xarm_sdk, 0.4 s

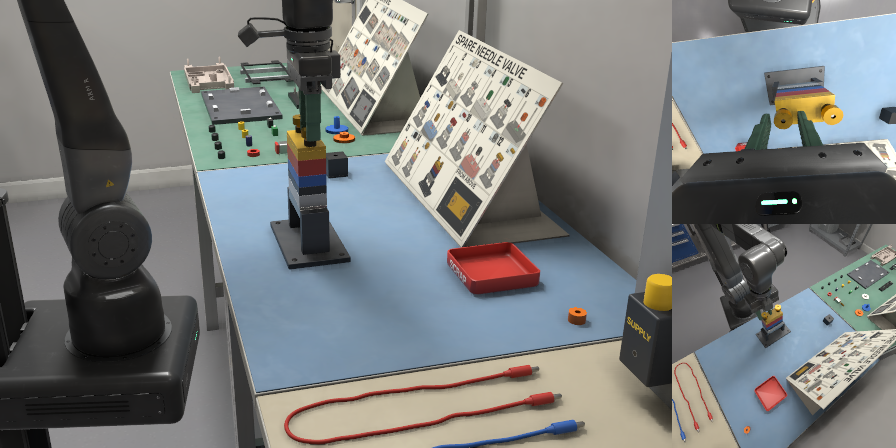R 372 66 209, 0 0 -100, -18 98 0, 38. Base. Camera 363 -1150 598, 3 91 -41, 100 -4 -1
arm.set_servo_cartesian([371.7, 65.6, 209.5, -179.8, -0.2, -169.7])
arm.set_gripper_position(294)
base.move(0.0, 0.0, 0.0)

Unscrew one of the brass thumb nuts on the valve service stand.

arm.set_servo_cartesian([371.1, 64.8, 205.1, -179.9, -0.1, -169.7])
arm.set_gripper_position(263)
base.move(-0.1, 0.1, 0.0)
